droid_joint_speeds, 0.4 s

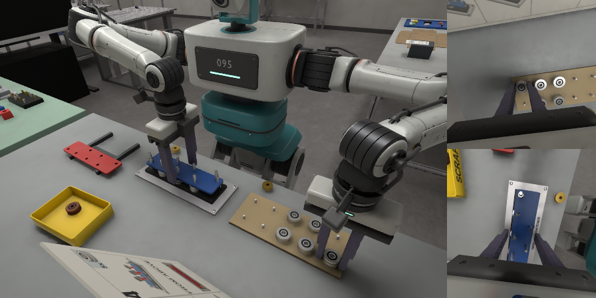R joints 114 12 -104 103 -68 78 -4, 375 2 46, 0 -1 -100, -100 2 0, 72. L joints 107 75 -102 106 96 -93 -150, 410 398 24, -1 0 -100, -2 -100 0, 31. Torso joints 267. Base. Camera 741 391 492, -66 -46 -60, -54 84 -5

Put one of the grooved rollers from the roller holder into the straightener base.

[0.12, 0.08, 0.12, -0.03, 0.14, 0.17, -0.07, 0.44, 0.14, -0.06, 0.15, -0.04, 0.13, -0.26, 0.04, 1.00, 0.000, 0.000, 0.000, 0.000]
